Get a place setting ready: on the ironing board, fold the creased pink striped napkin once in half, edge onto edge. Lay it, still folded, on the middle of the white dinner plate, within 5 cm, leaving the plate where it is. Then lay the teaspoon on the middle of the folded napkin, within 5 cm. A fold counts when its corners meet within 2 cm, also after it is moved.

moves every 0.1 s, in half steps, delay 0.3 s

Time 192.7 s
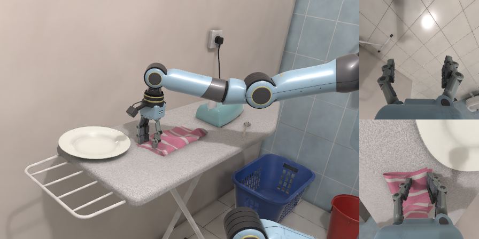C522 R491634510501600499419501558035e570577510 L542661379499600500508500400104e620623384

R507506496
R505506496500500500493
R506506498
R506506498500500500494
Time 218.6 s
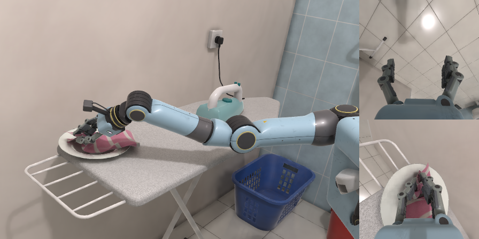C522 R439625487426563522481448583004e558606490 L542708379500600500508500400104e618674384

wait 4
R504490499
R510484496500500497500
R516488494500500494500
R520496496499502493500
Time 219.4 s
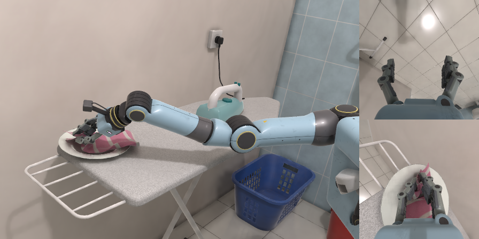C522 R440624487426563522481448583004e558606490 L542708379500600500508500400104e618674384

R520508499498502491500
R517512498499502493500
R511510498500500494500
hold
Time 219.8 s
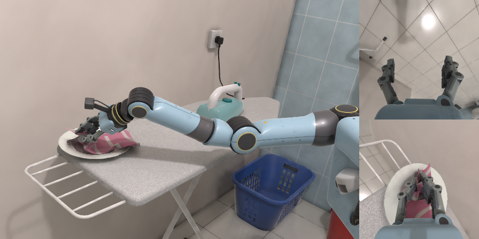C522 R443623486429566522479450584004e559607489 L542708379500600500508500400104e618674384

hold
R501498502
hold
hold
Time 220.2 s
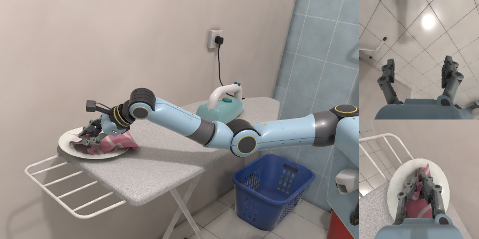C522 R444625486430568522478450584004e559608489 L542708379500600500508500400104e618674384

hold
R498486504
R497472505500500503500
R495460507501498504500
R495464504501498504500
R491468508501500504500
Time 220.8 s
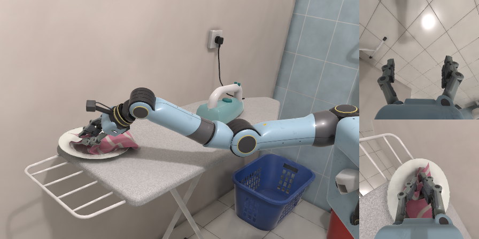C522 R444622486430568523478450584004e558607489 L542708379500600500508500400104e618674384

R485472510502500506500
R481480514502498509500
R478488517502498511500
R476496518502500514500
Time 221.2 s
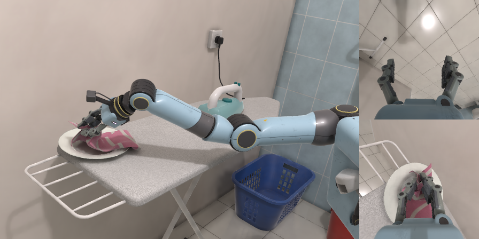C522 R442617488428566523479448583004e558602490 L542708379500600500508500400104e618674384

R473498518502500514500
R475498517502500511500
R476496515502498511500
R485496510
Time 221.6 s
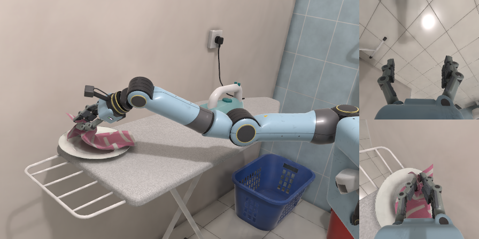C522 R438615491423559523483446582004e557601492 L542708379500600500508500400104e618674384

hold
hold
hold
hold
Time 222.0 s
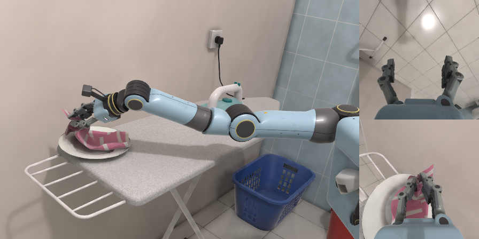C522 R433615494419555523485444581004e557598493 L542708379500600500508500400104e618674384

hold
hold
hold
hold
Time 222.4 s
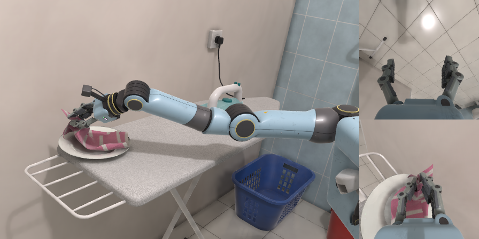C522 R434615494419554523485444581004e557598493 L542708379500600500508500400104e618674384

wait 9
R502508499500502500500
R503518497500502497500
R509522492500502494500
R515516490499500493500
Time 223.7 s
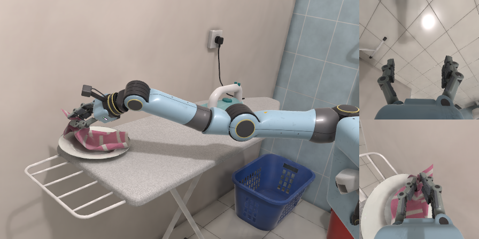C522 R434615493419555523485444581004e557598493 L542708379500600500508500400104e618674384

R519512486498500494500
R519512486498500494500
R521512484499500493500
R521512487498500491500
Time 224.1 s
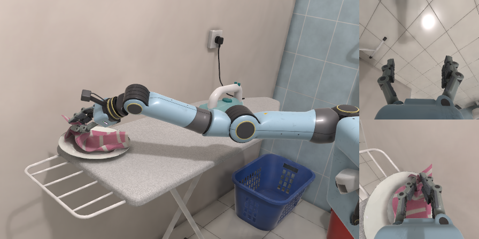C522 R436619492422558523483445582004e557602492 L542708379500600500508500400104e618674384

R519514489498500491500
R518516490498500494500
R518518487498500494500
R516518488498502494500
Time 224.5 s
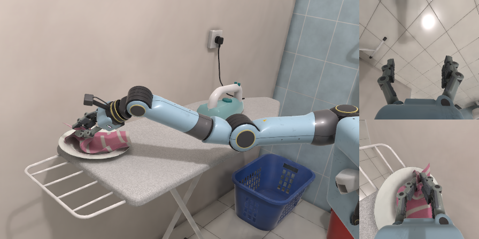C522 R439621489425562523481447582004e558606491 L542708379500600500508500400104e618674384

R509508492499500496500
hold
hold
R501500502
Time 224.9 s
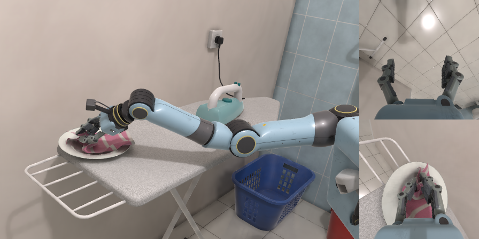C522 R442625487427565522479449583004e559610489 L542708379500600500508500400104e618674384

hold
hold
hold
hold
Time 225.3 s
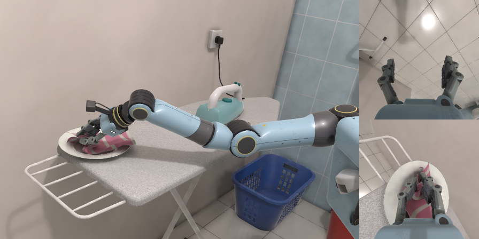C522 R443625487428565522478449583004e559610489 L542708379500600500508500400104e618674384

hold
R503500500496500498500
R506504500490498495500
R508506503485496492500
R510508502484494490500
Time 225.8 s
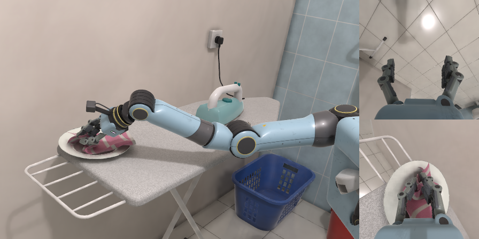C522 R443625487428566521478450584004e559610490 L542708379500600500508500400104e618674384

R511510504484494490500
R510510502484494490500
R508510503482494492500
R505506503486494493500
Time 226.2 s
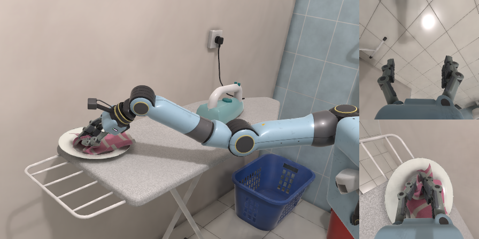C522 R444627487431572512473459587004e558610493 L542708379500600500508501400104e618674384

R505504503
hold
hold
hold
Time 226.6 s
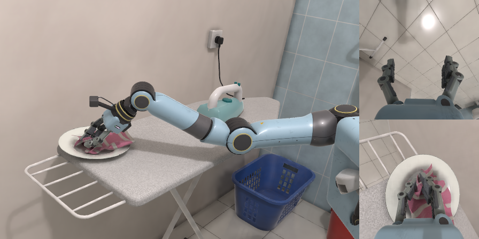C522 R446628488434575503468469589004e558610496 L542708379500600500508500400104e618674384

hold
R502498496500500500510
R503496492500500500522
R505492488
R507490486500500500523
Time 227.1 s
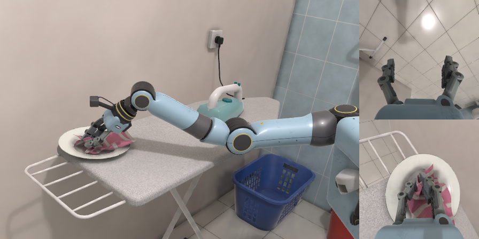C522 R446628488434575503468469589004e558610496 L542708379500600500508500400104e618674384

R505490485
R505488488500500500515
R505484488
R506480489500500500512
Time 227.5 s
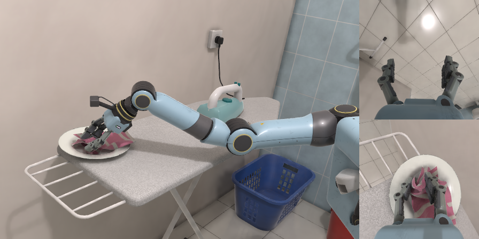C522 R447627485434575503468469589038e558610494 L542708379500600500508500400104e618674384

R504476489
R506470492500500500510
R516464497
R527458500497500500508
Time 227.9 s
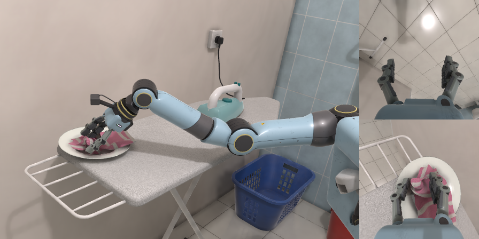C522 R447624483434576503468469589056e558609493 L542708379500600500508500400104e618674384

R531458505
R529460506497498500500
R520476504
hold
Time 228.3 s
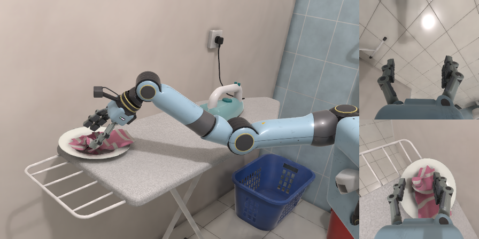C522 R451617482434575502468470590070e558610492 L542708379500600500508500400104e618674384

hold
hold
hold
hold
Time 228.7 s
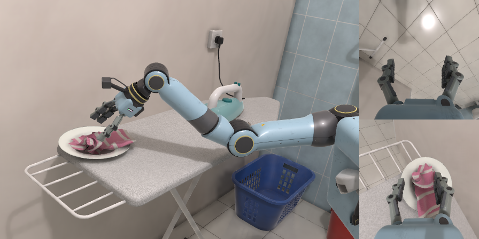C522 R454613483435576501467470590070e558611493 L542708379500600500508500400104e618674384

R500500497513498502496
R500504497527494503492
R499506493534492505500
R499508496536492505494
R500508494535492507500
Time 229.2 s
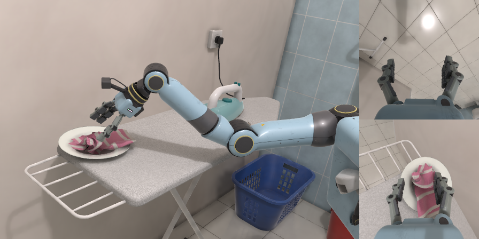C522 R454613483434575504466465588068e559611491 L542708379500600500508500400104e618674384

R500508494534494505496
R500506494534494505500
R499506496535492504496
R499506493536492505500
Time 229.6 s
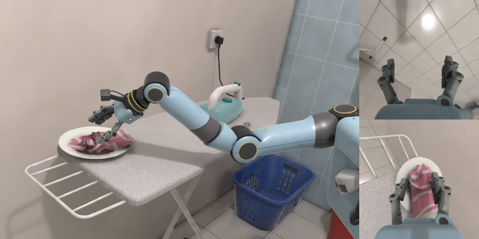C522 R454615482430570518463444574056e561615485 L542708379500600500508500400104e618674384

R498504494535492507496
R499506493534492505500
R499504496531494505500
R502504496521496503500
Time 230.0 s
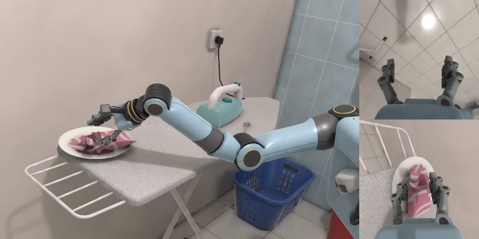C522 R453616480426560531462425554046e563618480 L542708379500600500508500400104e618674384

hold
R501498502
hold
hold
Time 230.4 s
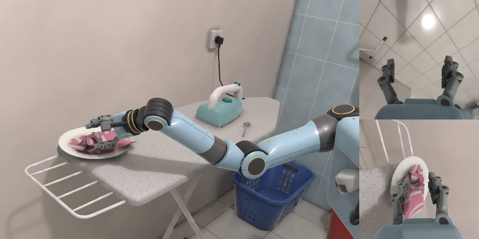C522 R453617480424553537462417541046e565621478 L542708379500600500508500400104e618674384

R495506504
R491512508
R488518510
R487516509
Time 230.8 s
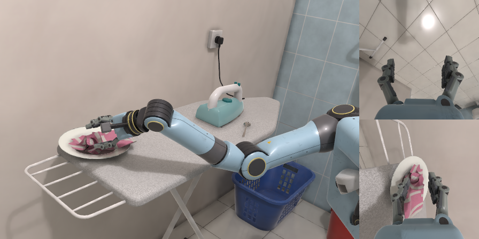C522 R453618480424553537462417541046e565621478 L542708379500600500508500400104e618674384

R487514509
R485510510
R485510510
R485510510
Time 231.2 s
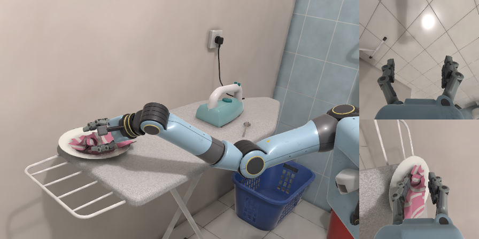C522 R449622482424553537462417541046e564620480 L542708379500600500508500400104e618674384

R490506506
R497502503
hold
hold
